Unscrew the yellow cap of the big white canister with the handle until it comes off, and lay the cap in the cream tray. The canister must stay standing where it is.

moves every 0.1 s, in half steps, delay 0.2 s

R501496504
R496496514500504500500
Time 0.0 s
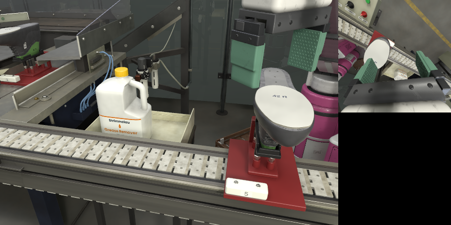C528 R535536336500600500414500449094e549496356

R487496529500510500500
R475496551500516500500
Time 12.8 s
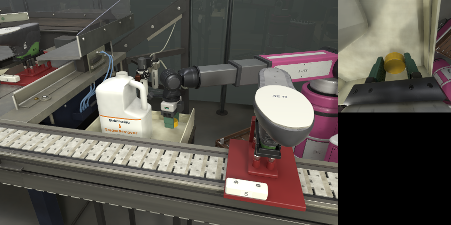C528 R502649495500600501538499593046e526598503

R501518502
R501508502
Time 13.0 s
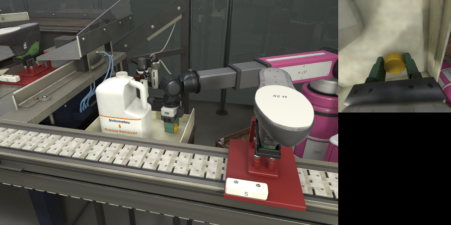C528 R502653495500600501538499593046e526603503

R501508502498500501500
hold
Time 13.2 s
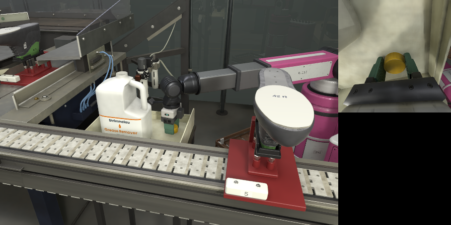C528 R502654495500600501538499593046e526605503

hold
R501504502
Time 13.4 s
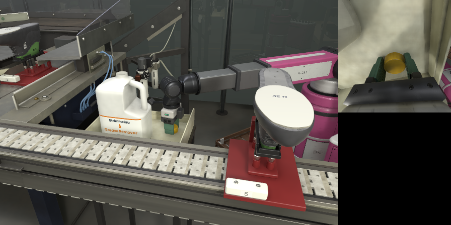C528 R502654495500600501538499593046e526605503

R501500502498500501520
R501498502
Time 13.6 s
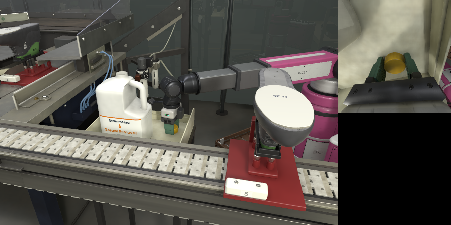C528 R502654495500600501538499593046e526605503

hold
hold
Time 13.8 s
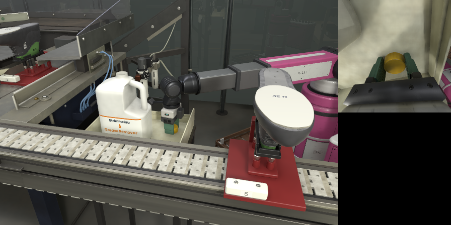C528 R502654495500600501538499593046e526605503

R502496501
R502486499
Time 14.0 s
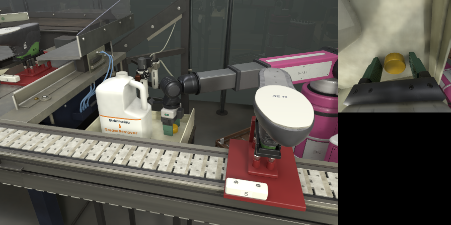C528 R502654495500600501538499593066e526605503

R500472500
R501452502
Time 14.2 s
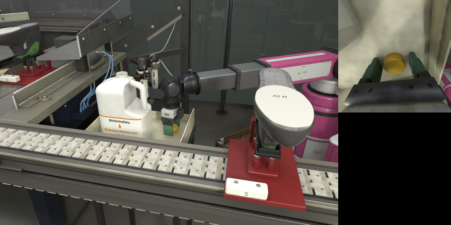C528 R502654496500600501538499593066e526605504

R501434502
R502416501
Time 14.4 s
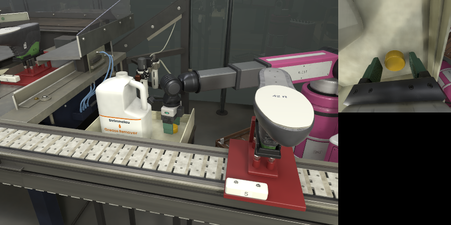C528 R502651495500600501538499593066e526603503

R504406501500500500528
R509400504
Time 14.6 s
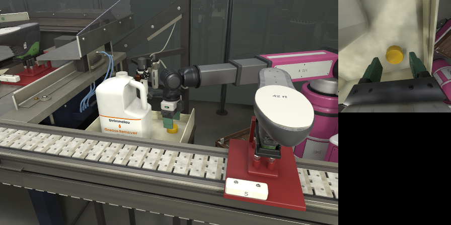C528 R502644495500600500538500593066e526598503

R514400504
R521410507
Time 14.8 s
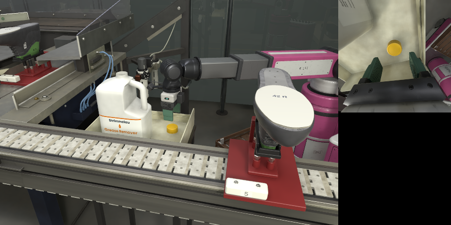C528 R502635495500600501538499593081e526590503

R527424509
R530444510
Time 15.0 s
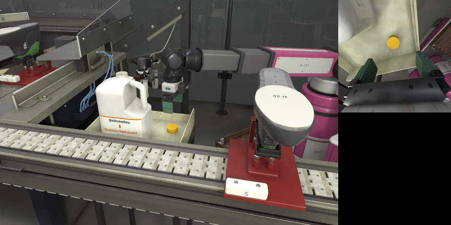C528 R504625496500600501538499593094e527581504

R526458509
R516478506
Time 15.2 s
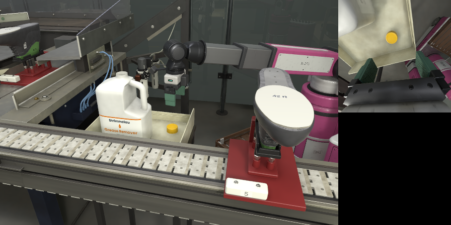C528 R506620496500600501538499593094e530574504

R507490502
hold
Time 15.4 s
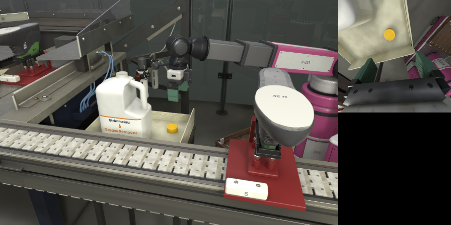C528 R509615497500600501538499593094e532571505

hold
hold
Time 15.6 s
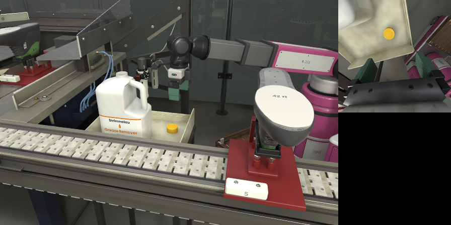C528 R509614497500600501538499593094e533570505

hold
hold
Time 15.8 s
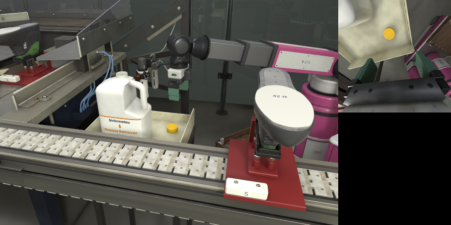C528 R509614497500600501538499593094e533570505

hold
hold
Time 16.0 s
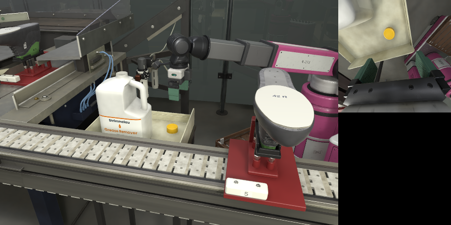C528 R509614497500600501538499593094e533570505

hold
hold
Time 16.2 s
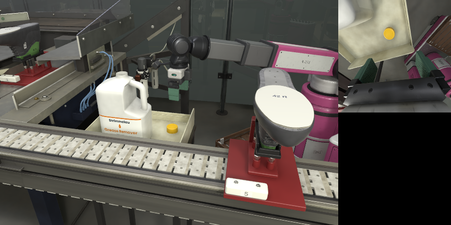C528 R509614497500600501538499593094e533570505

hold
hold
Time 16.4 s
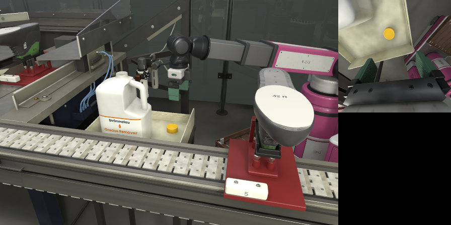C528 R509614497500600501538499593094e533570505

hold
hold
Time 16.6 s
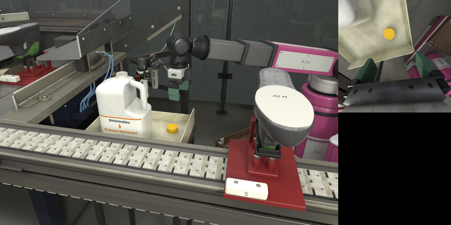C528 R509614497500600501538499593094e533570505

hold
hold
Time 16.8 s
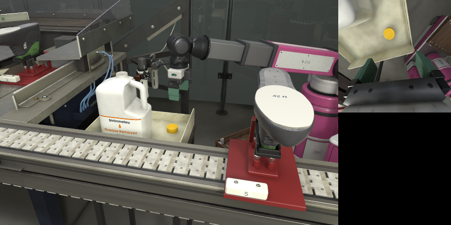C528 R509614497500600501538499593094e533570505

hold
hold
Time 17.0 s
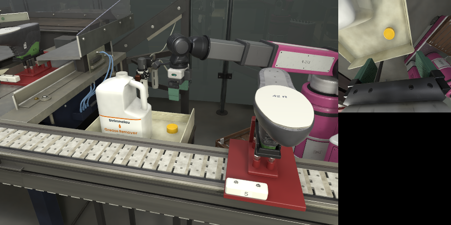C528 R509614497500600501538499593094e533570505

done
